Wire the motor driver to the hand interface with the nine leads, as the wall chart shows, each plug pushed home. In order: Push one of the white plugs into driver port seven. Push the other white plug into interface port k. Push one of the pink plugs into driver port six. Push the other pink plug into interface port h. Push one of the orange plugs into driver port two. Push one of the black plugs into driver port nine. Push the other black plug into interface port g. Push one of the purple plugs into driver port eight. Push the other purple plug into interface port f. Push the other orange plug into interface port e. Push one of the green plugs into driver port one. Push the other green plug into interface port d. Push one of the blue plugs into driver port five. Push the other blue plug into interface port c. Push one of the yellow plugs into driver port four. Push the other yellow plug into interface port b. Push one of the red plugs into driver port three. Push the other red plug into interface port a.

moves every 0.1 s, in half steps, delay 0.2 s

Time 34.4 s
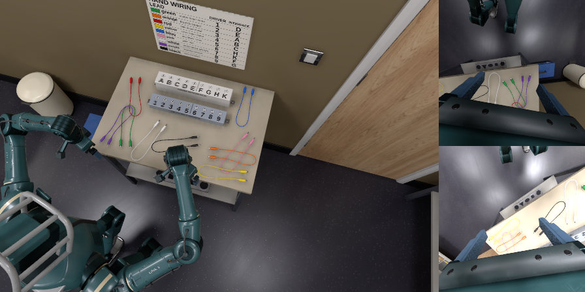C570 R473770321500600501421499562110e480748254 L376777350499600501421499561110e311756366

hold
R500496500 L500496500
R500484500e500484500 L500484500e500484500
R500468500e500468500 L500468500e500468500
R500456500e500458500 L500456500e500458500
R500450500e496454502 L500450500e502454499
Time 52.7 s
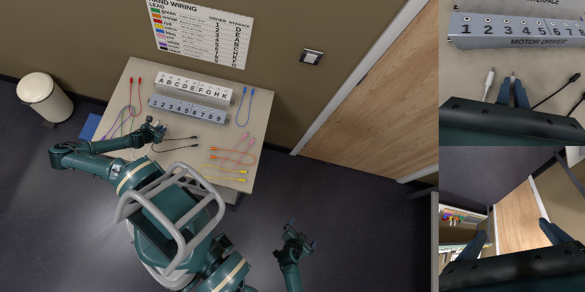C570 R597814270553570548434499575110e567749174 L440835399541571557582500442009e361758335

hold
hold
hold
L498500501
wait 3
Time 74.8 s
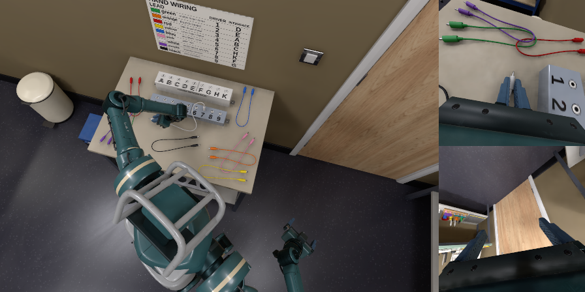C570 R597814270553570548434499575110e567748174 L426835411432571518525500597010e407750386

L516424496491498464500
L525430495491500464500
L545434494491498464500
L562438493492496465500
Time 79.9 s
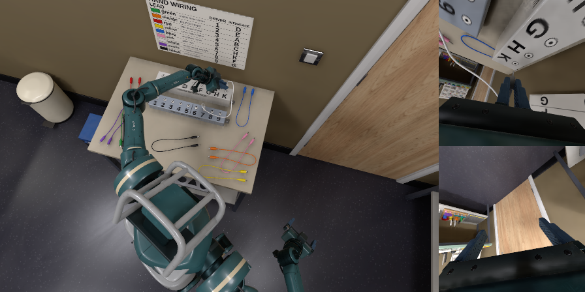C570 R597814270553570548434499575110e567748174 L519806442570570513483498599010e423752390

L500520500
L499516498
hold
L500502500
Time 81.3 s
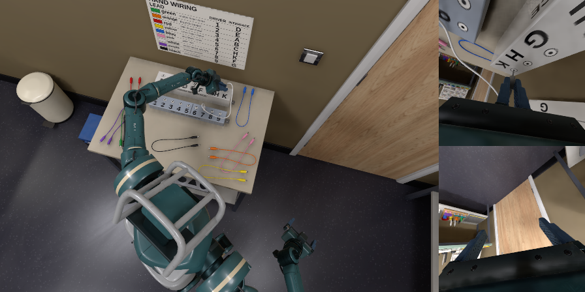C570 R597814270553570548434499575110e567748174 L519811442570570513483498599010e424754390

L500510500e503496501
L500510500
hold
hold
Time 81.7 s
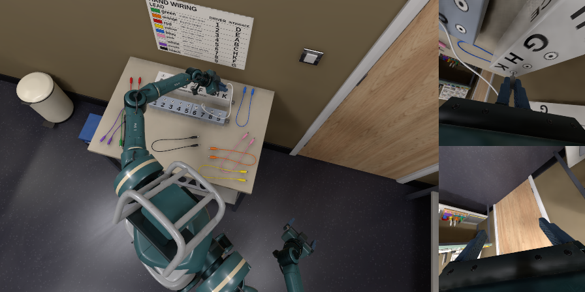C570 R597814270553570548434499575110e567748174 L519812442570570513484498599010e424754390

L500510500
L500514500
L501518502
L501518502
L501520502
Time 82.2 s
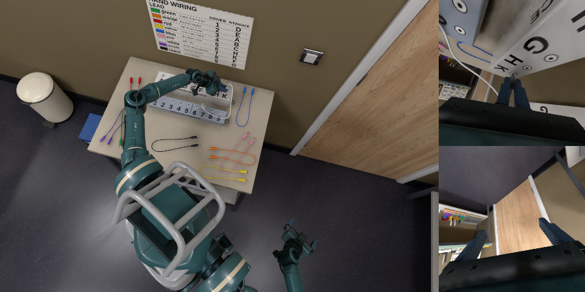C570 R597814270553570548434499575110e567748174 L519813442570570513483498599010e424754390

L501522502
L501522502
L501518502
hold
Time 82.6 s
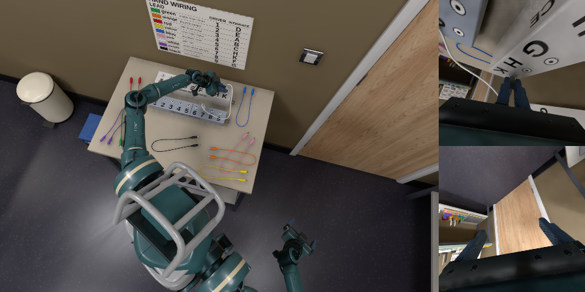C570 R597814270553570548434498575110e567748174 L519814442571569513484499599010e425755390

hold
L501510502
L501506502
L501502502
L501498502
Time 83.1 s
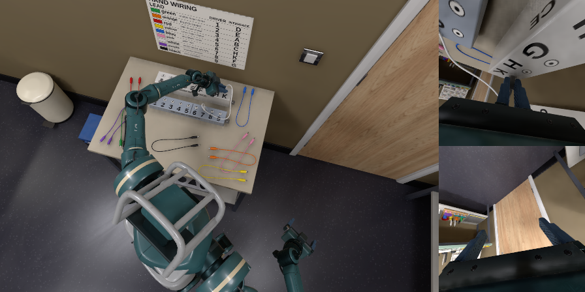C570 R597814270553570548434499575110e567748174 L519815442571570513484499599010e425755390

hold
hold
L501498502500500500515
L501498502500500500514
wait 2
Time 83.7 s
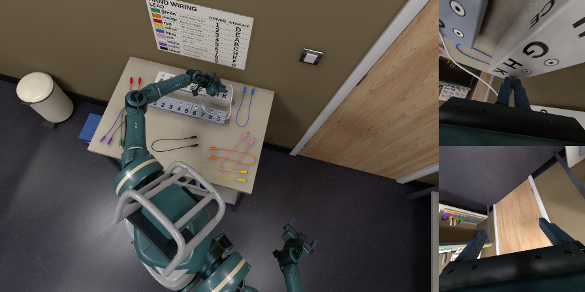C570 R597814270553570548434499575110e567748174 L519815442570570512484499599010e425755390

hold
hold
hold
hold
L492496498
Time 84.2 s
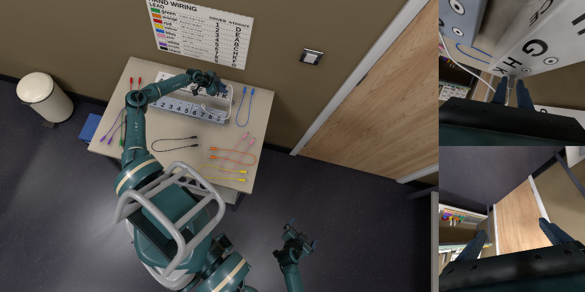C570 R597814270553570548434499575110e567748174 L519814442570570513484499599024e425755390

L482484496
L475470496
L477460495500500500505
L480456497
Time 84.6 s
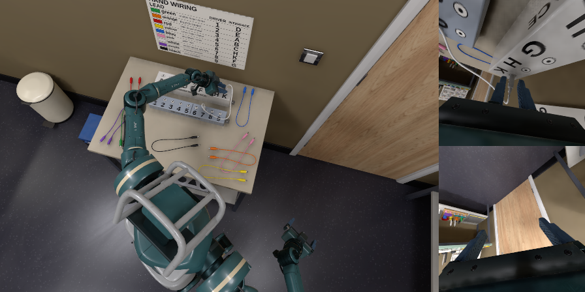C570 R597814270553570548434499575110e567748174 L517813442570570513483499599024e423754389

L480454497
L480454497500500500503
L480454497
L485466497
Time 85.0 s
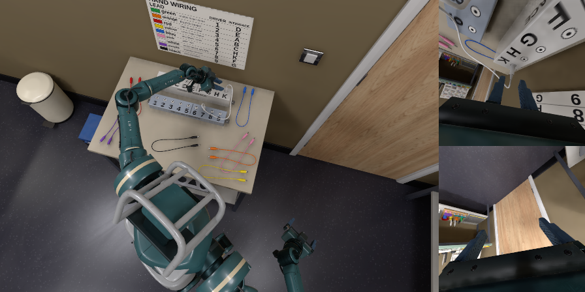C570 R597814270553570548434499575110e567748174 L512803441570570513483498599029e416750389

L495484498
hold
hold
L500500500
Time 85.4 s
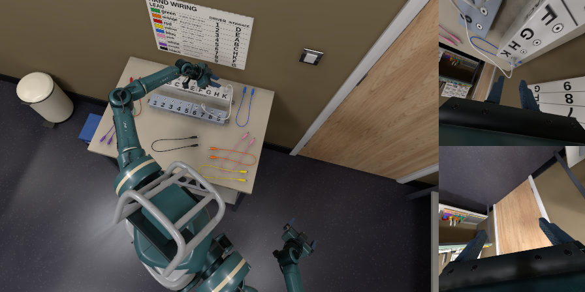C570 R597814270553570548434499575110e567748174 L509796441570570513483498599032e413747388

hold
L504500498502502499500
L510498497504506498500
L517494493507508496500
L522492490510510492500
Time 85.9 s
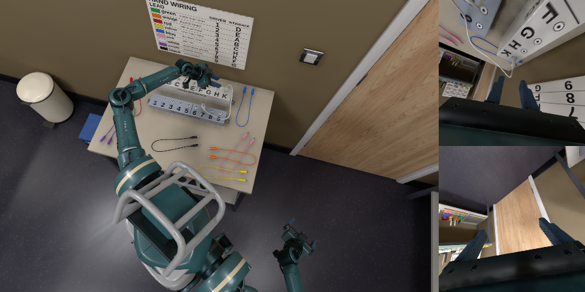C570 R597814270553570548434499575110e567748174 L510796440571570513485498599032e413747388

L528492489513512491500
L533490486517516489500e509498504
L539486483518518488500
L544482480522518486500
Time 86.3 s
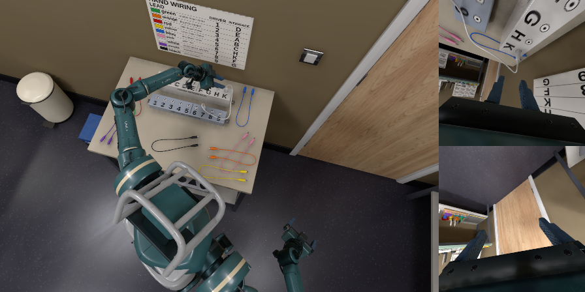C570 R597814270553570548434499575110e567748174 L515794438575564512493490599032e414748388

L547482478526520486500e514502504
L549482477528520485500
L551478477530518484500e513502502
L552478474533518482500
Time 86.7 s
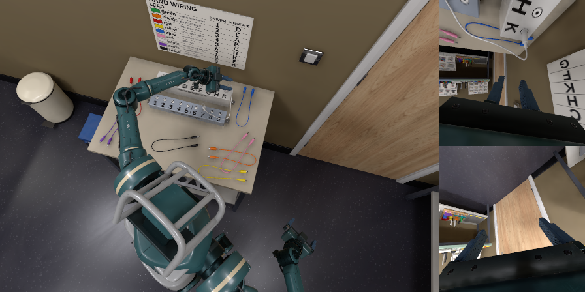C570 R597814270553570548434499575110e567748174 L525790434583554511505472596032e416748389

L552476474535516481500e515504503
L551478472538514482500
L549476473541512484500e518502504
L545482473542508486500
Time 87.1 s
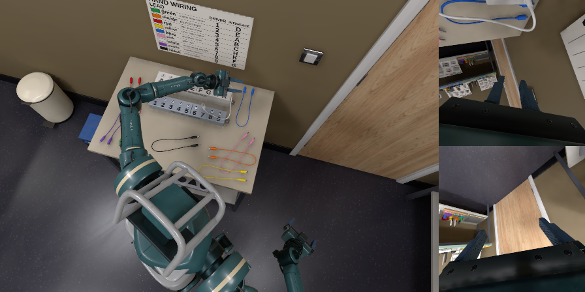C570 R597814270553570548434499575110e567748174 L536786428591539512512447584032e420750389

L544480476542506486500e520504503
L542484477544504489500
L539488479546500493500
L533496477544496496500e521512500
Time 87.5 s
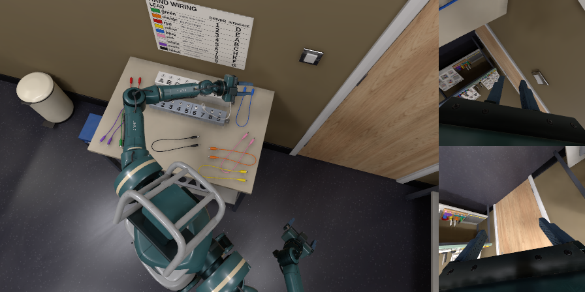C570 R597814270553570548434499575110e567749174 L547781423596525516509422562032e424751390

L528498480544494501500
L524506482545492507500e523510501
L521514479544492510500
L514520481543490515500e521512500
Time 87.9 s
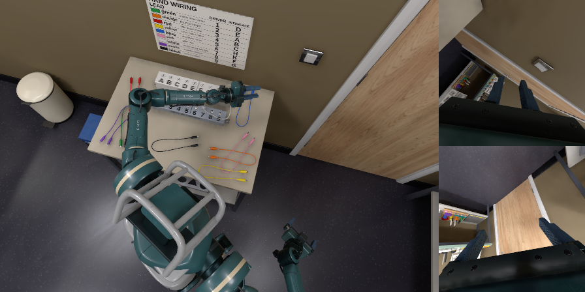C570 R597814270553570548434499575110e567748174 L554780418595516526507406532032e429752390

L512522480541490521500e522512499
L508532477540492526500e522512499
L504534477540494531500e521510497
L498540476537494534500e521512497
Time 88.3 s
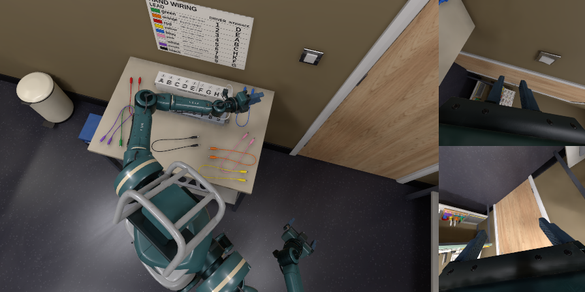C570 R597814270553570548434499575110e567749174 L557785414590519538519402503032e434755390

L494542473535496538500e521512497
L491548471532500542500e521512497
L490546469530502543500e521508497
L485548469529504544500e519510497
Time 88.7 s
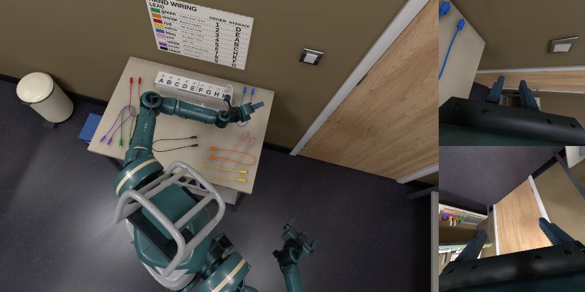C570 R597814270553570548434499575110e567748174 L556794408582531548545414478032e439758390

L482546467524508544500e516510496
L480542468522510545500e516508496
L479540466521512543500e517508498
L477540467519512542500e514508497
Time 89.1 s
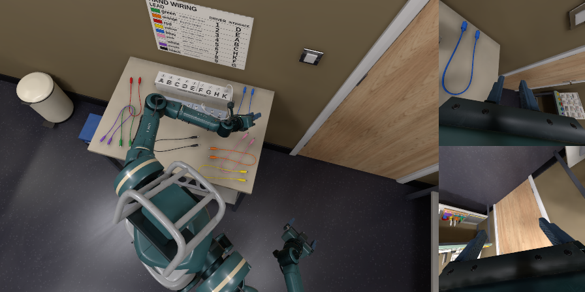C570 R597814270553570548434499575110e567748174 L552804401571546553569440460032e443760389

L475536468517512539500e514508497
L476530470513514536500e514506497
L478528473512514534500
L479522475510512531500e511504496
